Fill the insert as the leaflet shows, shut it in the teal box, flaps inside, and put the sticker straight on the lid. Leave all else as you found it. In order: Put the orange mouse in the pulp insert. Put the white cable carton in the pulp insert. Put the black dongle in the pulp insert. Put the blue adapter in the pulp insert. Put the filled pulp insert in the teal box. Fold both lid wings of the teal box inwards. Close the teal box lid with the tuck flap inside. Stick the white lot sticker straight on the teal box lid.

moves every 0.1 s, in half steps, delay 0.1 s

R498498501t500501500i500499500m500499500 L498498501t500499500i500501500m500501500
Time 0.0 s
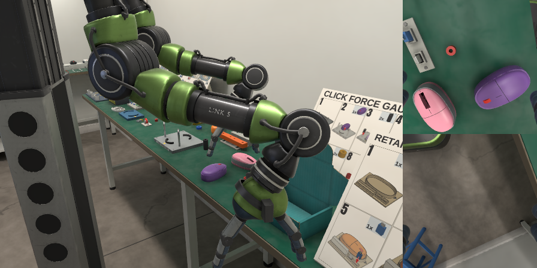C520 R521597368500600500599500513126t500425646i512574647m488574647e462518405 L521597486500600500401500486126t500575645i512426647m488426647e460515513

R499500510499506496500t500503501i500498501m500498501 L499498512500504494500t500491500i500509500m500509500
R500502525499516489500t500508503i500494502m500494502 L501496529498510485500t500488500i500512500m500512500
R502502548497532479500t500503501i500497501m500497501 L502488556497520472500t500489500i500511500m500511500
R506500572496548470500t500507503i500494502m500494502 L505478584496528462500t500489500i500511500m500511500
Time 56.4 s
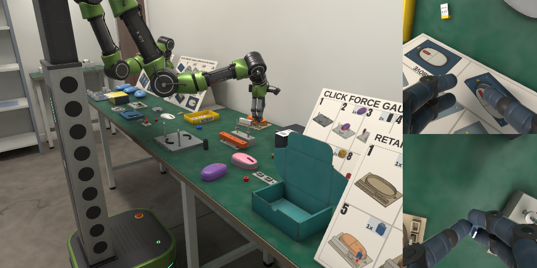C520 R556599576498600500452499412000t500492645i512507646m488509647e462554554 L458589714535588467437548561028t500523645i512478646m488478646e391556663

R465518561501498498500
R473512538
hold
hold
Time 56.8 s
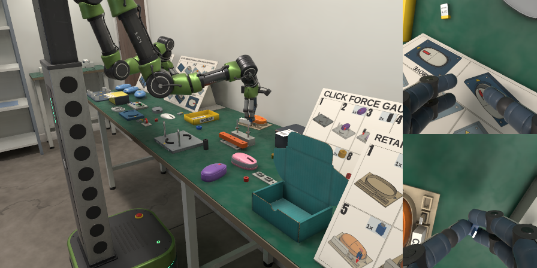C520 R550602587499600500453500412000t500492645i512507647m488509647e457555556 L458589714535588467437548561028t500523645i512478646m488478646e391556663

hold
R498500499
hold
hold
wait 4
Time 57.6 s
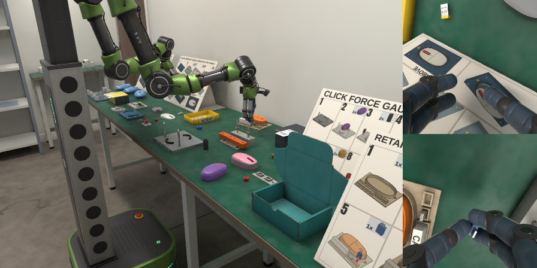C520 R549603588499600500454500411000t500492645i512507647m488509647e457555556 L458589714535588467437548561028t500523645i512478646m488478646e391556663

R511500511500494500500
R526502526500490500500
R547504548500482500500
R559508559501478498500
R556520554501478498500
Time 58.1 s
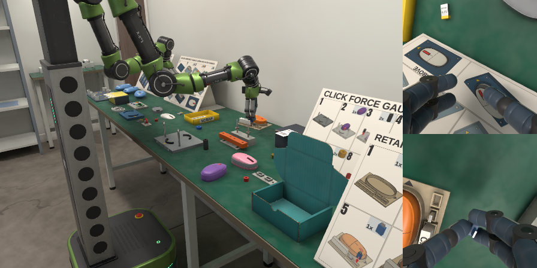C520 R553604592499600500458500409000t500492645i512507647m488509647e462554558 L458589714535588467437548561028t500523645i512478646m488478646e391556663

R543532540501484498500
R523540523500490500500
R510540511
R501536502
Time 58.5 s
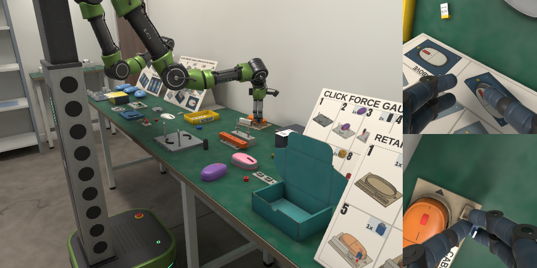C520 R561609599499600500467499405000t500492645i512507647m488509647e472549562 L458590714535588467437548561028t500523645i512478646m488478646e391556663

R498530499
hold
R498510499
Ri500498499m500494498
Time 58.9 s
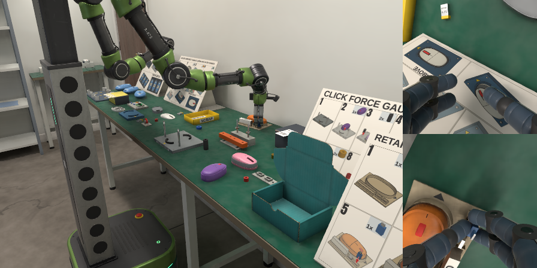C520 R562614600499600500468500405000t500492645i512507646m488509646e473548562 L458589714535588467437548561028t500523645i512478646m488478646e391556663

R499504498
hold
hold
Rt500503499i500499500m500497499 L509494490503510495500
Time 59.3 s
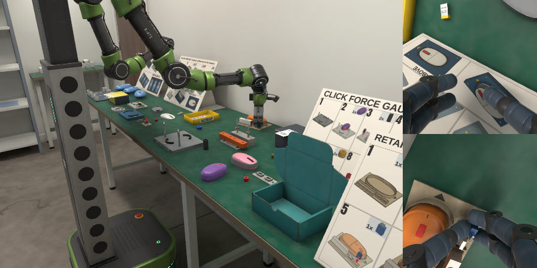C520 R562614600499600500468500405000t500492645i512506646m488509646e473548562 L458590714535588467437548561028t500523645i512478646m488478646e391556663

Rt500501500i500501500m500500501 L520486480506522491500
R497502495t500498500i500502500m500502500 L534474466509540488500
R497498495t500497500i500503500m500503500 L546460452510554486500
R497480497t500496500i500504500m500503499 L555448442510564486500
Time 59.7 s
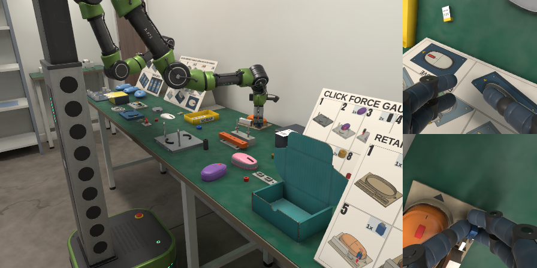C520 R562614600499600500468500405000t500491646i512506646m488510647e473548562 L460588712535587466445549568028t500523645i512478646m488478646e391556662

R498462499501498498500 L558440437508568486500
R499442504498486493500m500500499 L558436437507568489500
R502434507495472486500i500502501m500499500 L553438440506564491500
R505442514490448477500 L544448450503552495500
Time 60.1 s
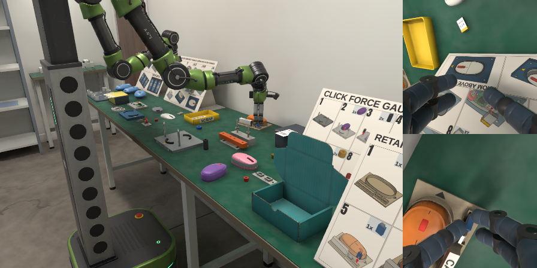C520 R562610600500600500470500405006t500488646i512510646m488513646e472549562 L470579702527587459478547585028t500523645i512478646m488478646e395555662

R506458516483428469500 L531462461503538497500
R504470516477416463500i500501500 L518476478501522498500
R503472513473410462500 L507488488
R501470511469408461500
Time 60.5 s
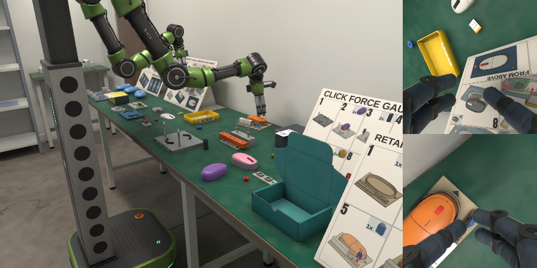C520 R563602602517598494505493400007t500487646i512511647m488512646e471549563 L476572695518587455501546589028t500523645i512478646m488478646e400554663

R500468506469408463500
R497466503466408464500
R495466503466408466500
R493466502463408467500
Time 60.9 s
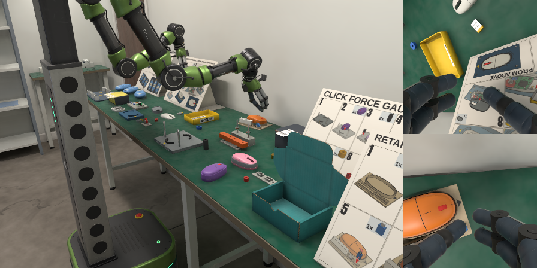C520 R564597603542590493550470418007t500487646i512512647m488512646e468551564 L476571694517587454502546589028t500523645i512478646m488478646e401554663

R491468502463408469500
R487470503462408473500
R485474502461408475500
R484480504460406479500
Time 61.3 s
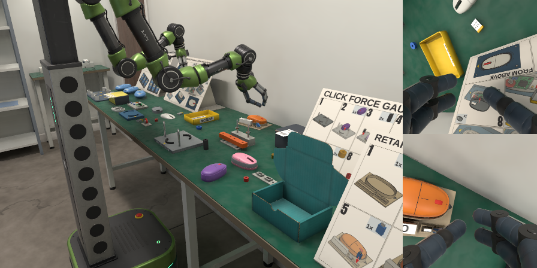C520 R564592604559580502575446461007t500487646i512512647m488512646e464552564 L476571694518587454502546589028t500523645i512478646m488478646e401554663

R482486504459406483500
R482490506459404485500
R482496506457404489500
R483504508458404493500
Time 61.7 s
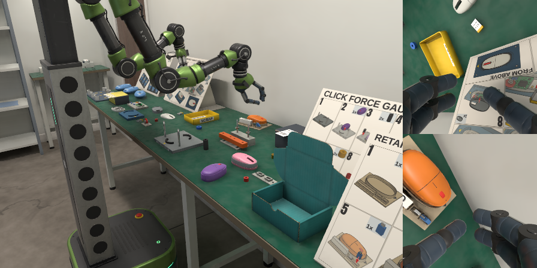C520 R561589605563576518574435516007t500487646i512512647m488512646e461553564 L476571694518587454502546589028t500523645i512478646m488478646e401554663

R485510509458404495500
R487516509459404497500
R490520508456406501500
R494524507456406503500
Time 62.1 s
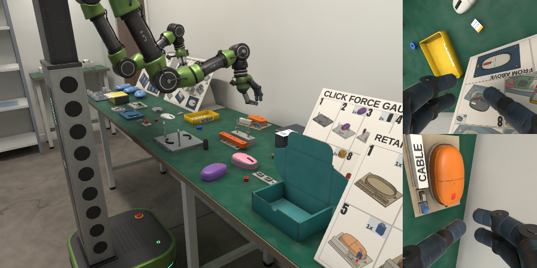C520 R559590607552579531548442566007t500487646i512512647m488512646e461553565 L476571694518587454502546589028t500523645i512478646m488478646e401554663

R500524508455406505500
R504526507455406507500
R510524509453406506500
R516522510453408506500
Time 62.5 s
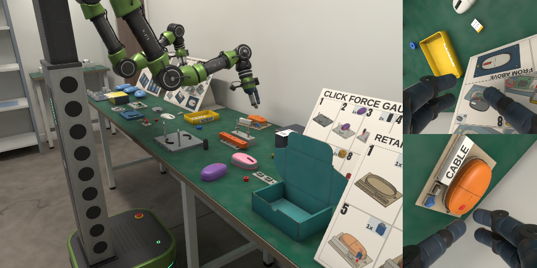C520 R559595608532589533505463593007t500487646i512512647m488512646e465551568 L476571694518587454502546589028t500523645i512478646m488478646e401554663

R523516514453410506500
R526510517455418505500
R526504517460428504500
R521500516468446502500
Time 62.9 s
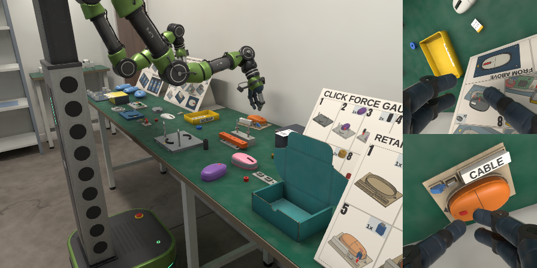C520 R561598610515596522463485592007t500487646i512512647m488512646e471547573 L476571694518587454502546589028t500523645i512478646m488478646e401554663

R515498512477462502500
R509498506487478501500
hold
hold
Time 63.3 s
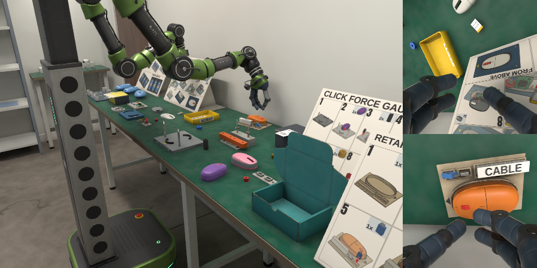C520 R565599612508599508436499577007t500487646i512512647m488512646e475544577 L476572694518587454502546589028t500523645i512478646m488478646e401554663

hold
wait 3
L498498501
hold
hold
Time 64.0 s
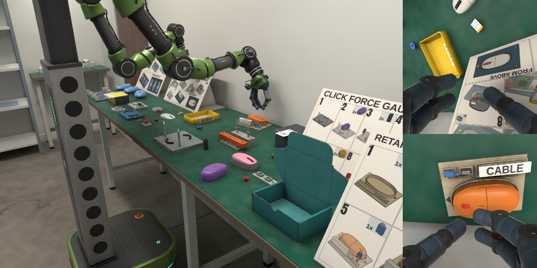C520 R565599612508599507435500576007t500487646i512512647m488512646e475544578 L476571694518587454502546589028t500523645i512478646m488478646e401554663

hold
R493510504t500496500i500503500m500504500
R487522511t500488500i500512500m500512500
R481532516500498500500t500480500i500520500m500520500
R479536517t500475499i500525500m500525500
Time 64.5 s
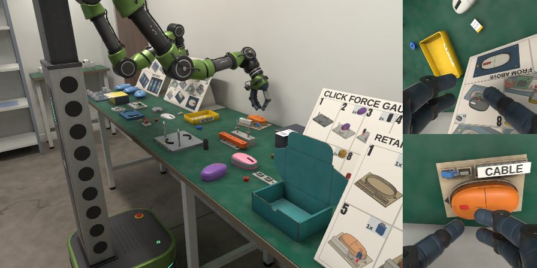C520 R565600613508599507435500576015t500483646i512515647m488515646e474544578 L476571694518587454502546589028t500523645i512478646m488478646e401554663

R481536516t500473499i500527500m500527500
R484536514t500473500i500528500m500528500
R489534510t500473500i500528500m500528500
R492532506t500479500i500520500m500520500
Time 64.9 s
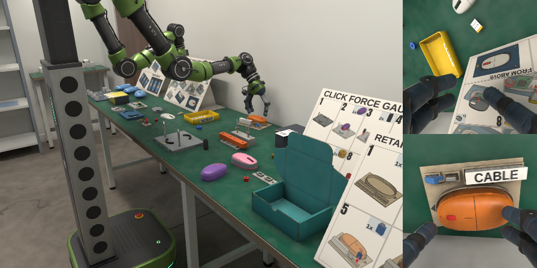C520 R562606616508599507434500575069t500456646i512542647m488542647e473545579 L476571694518587454502546589028t500523645i512478646m488478646e401554663

R495528503t500486499i500515499m500515499
R496526501
R498526499i500504499
R498526499
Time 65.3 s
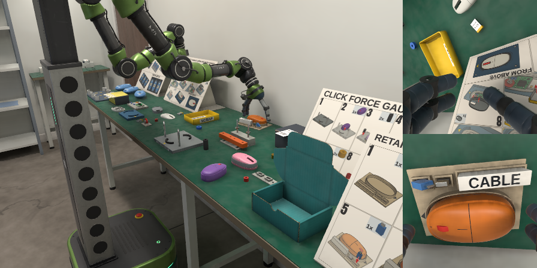C520 R561612617508599507434500575121t500430646i512569647m488569647e473544579 L476571694518587454502546589028t500523645i512478646m488478646e401554663

R498526499
R498522499
R498516499
hold
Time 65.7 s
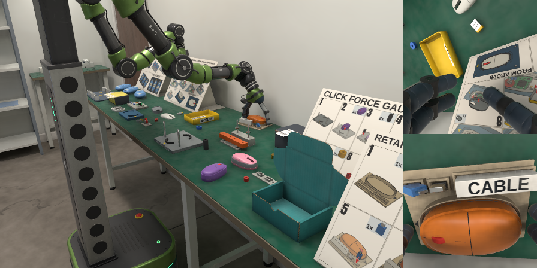C520 R561616617508599507434500575123t500429645i512570646m488570647e474544580 L476571694518587454502546589028t500523645i512478646m488478646e401554663

hold
R499498498
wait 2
R498484499
R498470499
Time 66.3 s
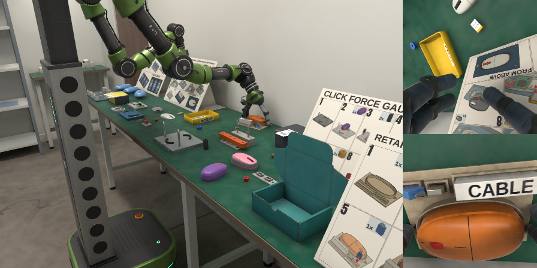C520 R561617617508599507434500575123t500429645i512570646m488570647e474544580 L476571694518587454502546589028t500523645i512478646m488478646e401554663

R498450499
R497440497
R499442498
R499454498
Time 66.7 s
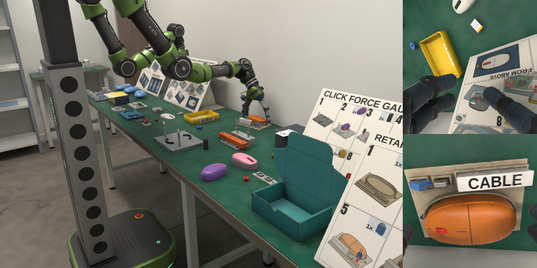C520 R561611617508599507434500575123t500429645i512570646m488570647e473545579 L476571694518587454502546589028t500523645i512478646m488478646e401554663

R498470499
hold
hold
hold
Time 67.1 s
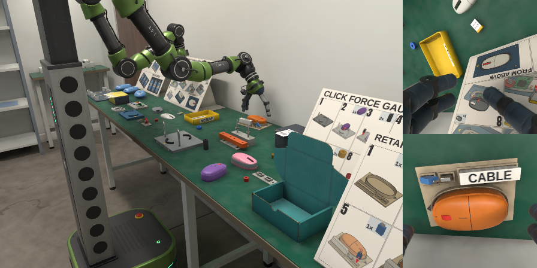C520 R561605617508599507434500575123t500429645i512570646m488570647e472545579 L476571694518587454502546589028t500523645i512478646m488478646e401554663

hold
R497496495505510495500t500509500i500491500m500492500
R496494493513520491500t500512500i500487500m500488500
R491494485523538485500t500512500i500488500m500488500
R488490482530552481500t500511500i500488500m500489500
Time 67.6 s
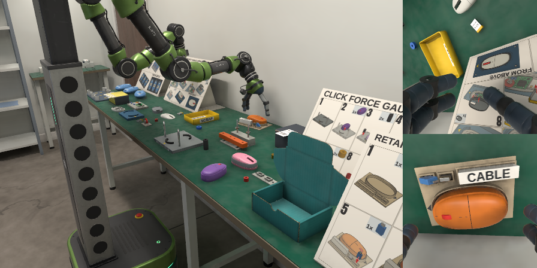C520 R561605617510599509436499577114t500434646i512565647m488565647e471546578 L476571694518587454502546589028t500523645i512478646m488478646e401554663

R485484479539566479500t500512500i500488500m500488500
R484478481545576479500t500512500i500488500m500488500
R484474481548584482500t500511500i500488500m500489500
R484470481550586484500t500512500i500488500m500488500
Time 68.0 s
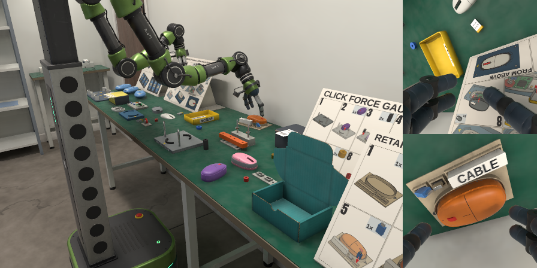C520 R559602614527594522467487593080t500451646i512548647m488549647e465550573 L476571694518587454502546589028t500523645i512478646m488478646e401554663

R485468479549588486500t500512500i500488500m500488500 L498500499
R485468479549588488500t500512500i500488500m500488500
R485468479550590493500t500512500i500488500m500488500
R485470479549590494500t500512500i500488500m500488500
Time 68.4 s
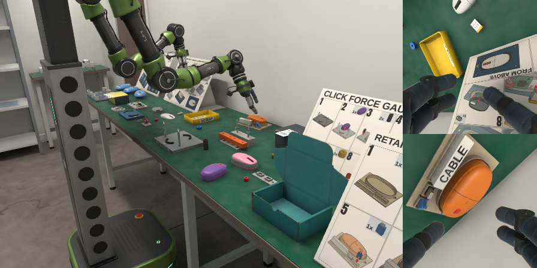C520 R557597611549583528512462592052t500465646i512534647m488535647e458553568 L476572694518587454502546589028t500523645i512478646m488478646e401554663

R487472480549590496500t500513500i500488500m500488500
R489476478548590498500t500512500i500488500m500487500
R493478480548592498500t500503499i500498499m500497499
R493482481548592500500t500506498i500495499m500495499
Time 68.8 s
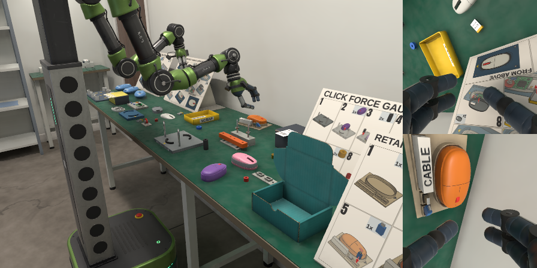C520 R556593609563574522546441566026t500478646i512522647m488523647e455555565 L476572694518587454502546589028t500523645i512478646m488478646e401554663

R494488484549592501500t500502500i500499500m500499500
R494492484549590503500t500505499i500496499m500496499
R498496485549590503500t500504499i500496499m500496499
R498498485549590503500t500499500i500500501m500499500
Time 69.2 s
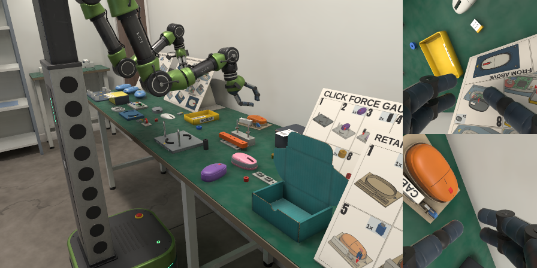C520 R555590605572570505569428510015t500485645i512517646m488517646e453556564 L476572694518587454502546589028t500523645i512478646m488478646e401554663

R500504485548592505500t500502500i500499500m500498500
R499508487548592505500t500498501i500501501m500501501
R499510489548590507500t500503499i500498499m500498499
R498512491548590507500t500498501i500500501m500500501
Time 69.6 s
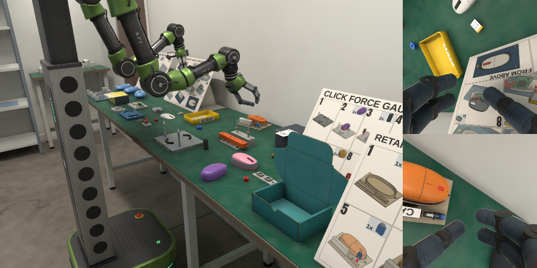C520 R555590603569571489563433462011t500486644i512515646m488515646e453556563 L476572694518587454502546589028t500523645i512478646m488478646e401554663

R500514494550590507500
R502516494549590509500
R503518495549590509500
R505518495549590509500
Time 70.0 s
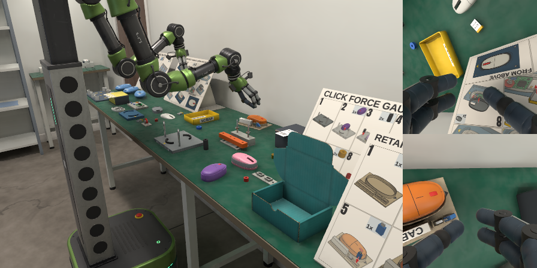C520 R555593601555580476529454416013t500485645i512515647m488515647e453556562 L476572694518587454502546589028t500523645i512478646m488478646e401554663

R507518498549590509500
R508516500549590511500
R510516503551590511500
R510514501549588511500
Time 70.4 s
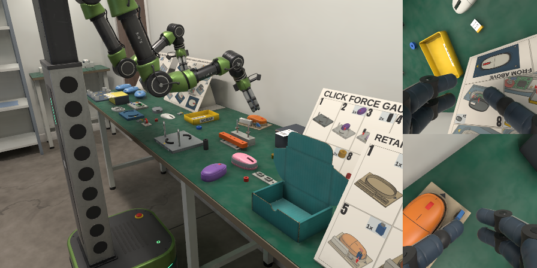C520 R556597601537589475482481404013t500485645i512515647m488515647e454556562 L476572694518587454502546589028t500523645i512478646m488478646e401554663

R513512499544582512500
R513512499541574511500
R511526499531558508500
R507542498523542506500
